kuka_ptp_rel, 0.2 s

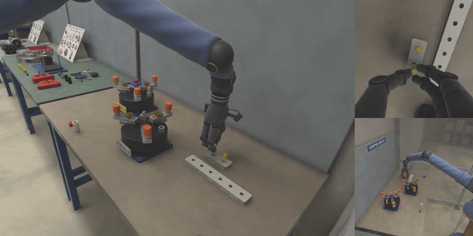R joints 124 39 113 70 53 38 0, 494 -1037 64, 1 0 -100, -89 46 -1, 3, tips 0 -15 176, 15 15 178, -15 6 177. Torso joints 575. Base. Camera -199 -1002 540, 87 13 -48, 18 -98 5

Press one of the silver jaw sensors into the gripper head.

PTP_REL {A1 0.66, A2 -3.57, A3 -2.80, A4 3.47, A5 2.28, A6 -0.57, A7 -4.13}
GRIP(0.0)
